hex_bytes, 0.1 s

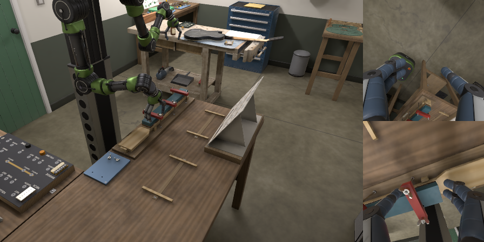R -129 804 1205, -1 100 0, -69 -1 -73, 84, tips 0 -53 145, 12 48 146, -12 48 147. L -56 640 2074, 0 100 0, 100 0 2, 71, tips 0 45 145, 12 -43 146, -12 -44 146. Base. Camera 1787, 1 57 82, 100 -2 0

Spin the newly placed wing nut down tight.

8118187FE8008008005B980081780C8008008008008008008008008008008008006F0800800800800800800800800800800800800
